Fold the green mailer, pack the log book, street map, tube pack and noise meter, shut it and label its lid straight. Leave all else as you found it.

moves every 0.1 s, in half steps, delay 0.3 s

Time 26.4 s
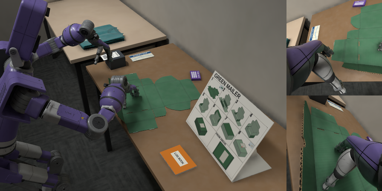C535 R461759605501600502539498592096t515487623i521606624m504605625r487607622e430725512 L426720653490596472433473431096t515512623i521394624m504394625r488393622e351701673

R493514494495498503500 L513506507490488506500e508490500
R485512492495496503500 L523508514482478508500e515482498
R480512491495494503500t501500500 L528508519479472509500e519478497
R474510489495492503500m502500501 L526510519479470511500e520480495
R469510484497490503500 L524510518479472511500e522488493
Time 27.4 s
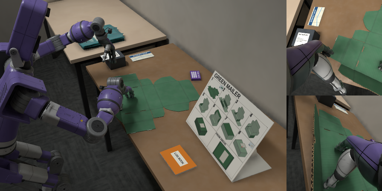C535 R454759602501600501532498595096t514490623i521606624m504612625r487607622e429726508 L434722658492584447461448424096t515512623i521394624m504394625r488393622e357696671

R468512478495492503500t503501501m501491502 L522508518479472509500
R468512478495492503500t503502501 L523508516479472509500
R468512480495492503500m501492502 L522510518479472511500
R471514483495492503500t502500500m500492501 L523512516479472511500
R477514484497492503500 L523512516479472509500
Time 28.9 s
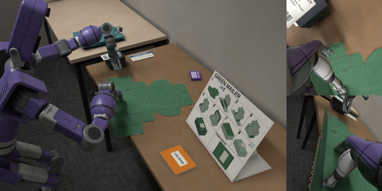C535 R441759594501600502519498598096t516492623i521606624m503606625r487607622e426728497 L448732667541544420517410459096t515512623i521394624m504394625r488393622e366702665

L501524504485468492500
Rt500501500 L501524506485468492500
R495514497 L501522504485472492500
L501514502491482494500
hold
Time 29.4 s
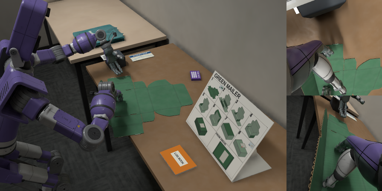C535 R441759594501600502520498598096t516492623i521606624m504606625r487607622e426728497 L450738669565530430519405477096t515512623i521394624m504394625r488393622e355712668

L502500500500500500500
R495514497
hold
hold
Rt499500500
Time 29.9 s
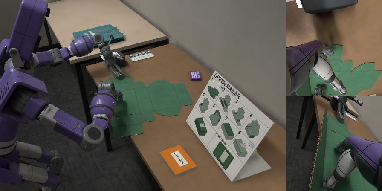C535 R441759594501600502520498598096t516492623i521606624m504607625r487607622e426728497 L450740670574524437518403484096t515512623i521394624m504394625r488393622e350717668

hold
hold
hold
hold
hold
hold
Rm503493501
hold
hold
hold
hold
Rm502494502
hold
hold
hold
hold
hold
hold
Rm501495501
hold
hold
Rm501495502
hold
hold
hold
Rt501500500
hold
Rm501496501
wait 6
Rm501496501
hold
hold
hold
hold
B501501499
R497514497495498503500m501497501 B501502498
R497514497t501500500 B501504496
R495514495495496503500 B501505494
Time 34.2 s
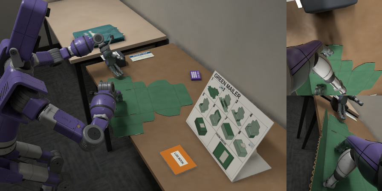C535 R441759594501600502519498598096t515492623i521606624m504606625r487607622e426728497 L450740670573524436518403484096t515512623i521394624m504394625r488393622e351717668

B502507492
R495514495495496503500 B503508491
R493514494495494503500t502500500 B503510490
R494514492495494503500 B503511489
R494514492496494501500 B503512488
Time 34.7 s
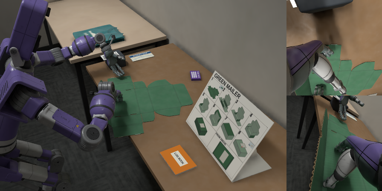C535 R441759594501600502520498598096t515492623i521606624m505606625r487607622e425728497 L452740670572524435518403484096t515512623i521394624m504394625r488393622e352717670

R491514494496494501500 B504512487
R491514494495492503500m500497502 B504514485
R492514492495492503500 B505515484
R492514492495492503500 B505516483
R491514494495492503500 B505515484
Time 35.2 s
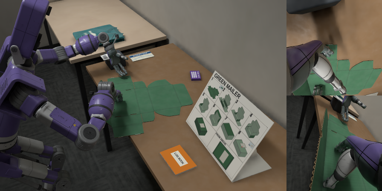C535 R441759594502600502519498598096t515492623i521606624m504606625r487607622e422727498 L457740670569524432517403483096t515512623i521394624m504394625r488393622e357717674

R492514492495492503500m501498501 B505516483
R492514492495492503500 B505516482
R491514494493492502500 B505516482
R492514492495492503500 B505516483
R492514492495492503500m501499501 B505517483
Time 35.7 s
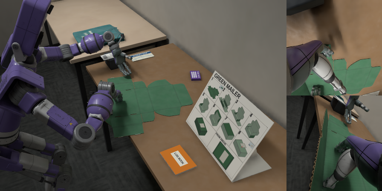C535 R441759594502600502519497598096t516492623i521606624m504606626r487607622e418727499 L463740670565524428516403482096t515512623i521394624m504394625r488393622e363716681

R492514492495492503500 B505516483
R492514492495492503500 B505515483
R491514494495494503500 B504515484
R493514494495494503500 B504514486
R493514494495494503500t500500501m500499500 B504513486
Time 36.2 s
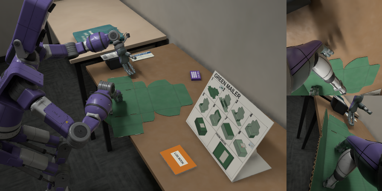C535 R441759594502600502519498598096t516492623i521606624m504606626r487607622e413726501 L470740670560524424515403481096t515512623i521394624m504394625r488393622e371716687

R493514494495494503500 B504512487
R493514494495494503500t501500500 B503511488
R493514494495494503500m500500501 B503510490
R495514495m500501501 B502508491
R495514495495496503500 B502507493
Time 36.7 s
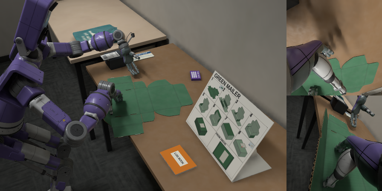C535 R441759594501600502519498598096t516492623i521606624m504605625r487607622e409726503 L475740670556524421514403480096t515512623i521394624m504394625r488393622e377716692

R495514495495496503500 B502505494
Rm500501501 B501504496
B501503497
R497514497495498503500
hold
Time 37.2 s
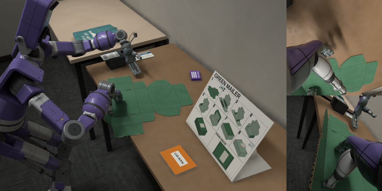C535 R441759594501600502519498598096t516492623i521606624m504606625r487607622e407725504 L478740669554524419514403480096t515512623i521394624m504394625r488393622e381717694

Rm500502501
hold
hold
R502500500500500500500
hold
hold
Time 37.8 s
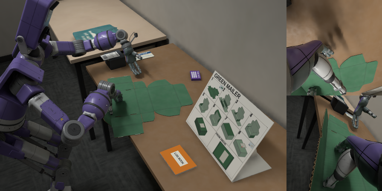C535 R441759594501600502519498598096t516492623i521606624m504606625r487607622e406725504 L478740669553524419513403480096t515512623i521394624m504394625r488393622e382717695

Rt499497500m500499499
hold
Rt499497500
Rt499498500
hold
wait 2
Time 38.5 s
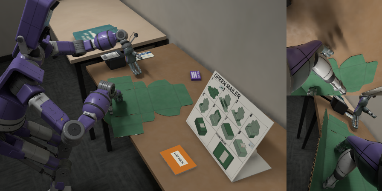C535 R441759594501600502519498598096t515488623i521606624m504606625r487607622e406725504 L478740670553524419514403480096t515512623i521394624m504394625r488393622e382717695

hold
R498504500 L505504497500502500500
R498506500 L508508494
R498504500501500496500 L510510494500504500500
R498504500504500493500t501500500 L512510495
R496504499505500489500 L512510495500504500500
R496502499505500489500 L510510494500504500500
R497504497505500489500 L510510494
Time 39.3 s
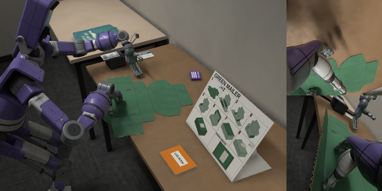C535 R441759594503600502519497598096t514488623i521606624m504607625r487607622e406726503 L479741669552524418513403480096t515512623i521394624m504394625r488393622e383717693

R497506497507500487500t502502501 L509510496500502500500
R497506497507500487500 L507506498
R497506497507500487500
R497504497507500487500
R494504499507500489500t502502500
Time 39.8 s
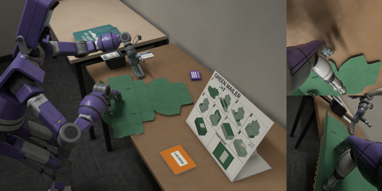C535 R441758594513599506518491598096t514487622i521606624m504606625r487607622e403726500 L482744667550524416512403480096t515512623i521394624m504394625r488393622e387716691

R496504499506500491500
R499506498506500493500
R500506498503500495500t503504501
Rt503504501
Rt503504501
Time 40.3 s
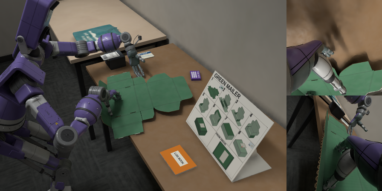C535 R440758594523597511517485597096t514487622i521606624m504606625r487607622e399728497 L482744667549524416512403479096t515512623i521394624m504394625r488393622e387716690

Rt503505501
hold
Rt502503501
L500500500
hold
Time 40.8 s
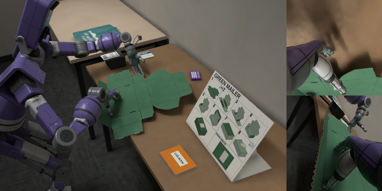C535 R440758593525596511517484597096t516489623i521606624m504606625r487607622e398728497 L482744667549524416512403479096t515512623i521394624m504394625r488393622e387716690

hold
hold
hold
hold
hold
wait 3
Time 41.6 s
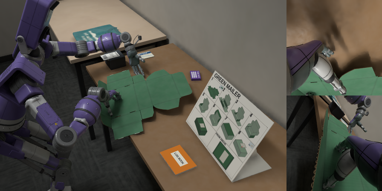C535 R440758594525596511517484597096t516488623i521606624m504606625r487607622e398728497 L482744667549524416512403479096t515512623i521394624m504394625r488393622e387716690

hold
hold
hold
hold
Rt501504500
hold
hold
Rt501503501
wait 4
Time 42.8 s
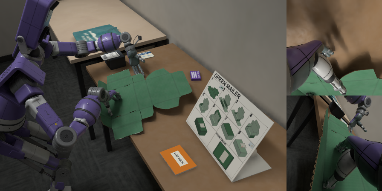C535 R440758593525596511517484597096t516489622i521606624m504606625r487607622e398728497 L482744667549524416512403479096t515512623i521394624m504394625r488393622e387716690

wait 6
Lt517509496
Lt517510496
Lt516508496
Lt514503497
Lt517501496
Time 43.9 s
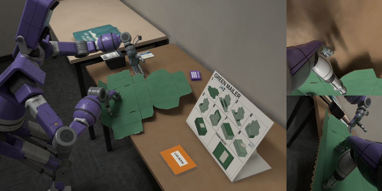C535 R440758593525596511517484597096t515489623i521606624m504606625r487607622e398728497 L482744667549524416512403479096t516512623i521394624m504394625r488393622e387716690

Lt517500496
Lt516500495
Lt515499495
Lt516498494
Rt500503500 Lt516498493
